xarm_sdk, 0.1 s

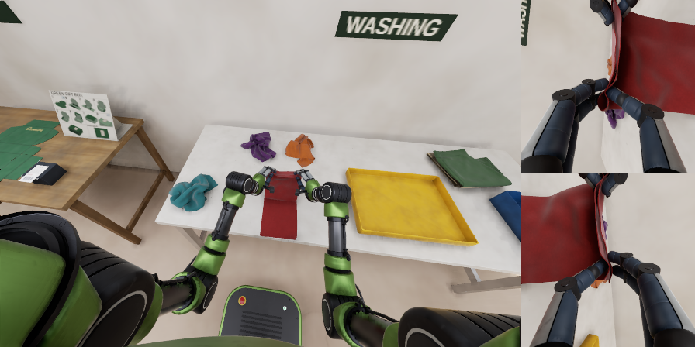R 621 -91 211, 83 47 -29, 33 1 95, 0, tips 0 -8 146, 12 8 148, -12 11 147. L 620 30 211, 84 -47 -29, -33 0 -95, 0, tips 0 6 143, 12 -7 145, -12 -7 147. Base. Head 8 52. Camera 107 10 861, 61 9 -79, 14 -99 0
right.set_servo_cartesian([621.1, -90.6, 211.2, 107.0, -8.5, 117.0])
right.set_gripper_position(2)
right.move_thumb(0.0, -8.0, 146.5)
right.move_index(11.5, 7.6, 148.1)
right.move_middle(-11.5, 11.3, 147.5)
left.set_servo_cartesian([620.3, 30.1, 210.6, -106.8, -9.0, -116.6])
left.set_gripper_position(0)
left.move_thumb(0.0, 6.1, 143.3)
left.move_index(11.5, -7.3, 145.3)
left.move_middle(-11.5, -7.4, 146.8)
base.move(0.0, 0.0, 0.0)
head.move(8.0, 52.0)

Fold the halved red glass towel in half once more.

right.set_servo_cartesian([654.8, -91.3, 209.4, 106.4, -8.6, 116.6])
right.set_gripper_position(0)
right.move_thumb(0.0, 1.3, 143.3)
right.move_index(11.5, -0.7, 144.8)
right.move_middle(-11.5, 4.3, 145.2)
left.set_servo_cartesian([653.8, 29.5, 208.7, -106.6, -8.5, -116.5])
left.move_thumb(0.0, -1.6, 140.0)
left.move_index(11.5, -1.5, 143.0)
left.move_middle(-11.5, 2.8, 142.3)
base.move(0.1, 0.0, 0.0)
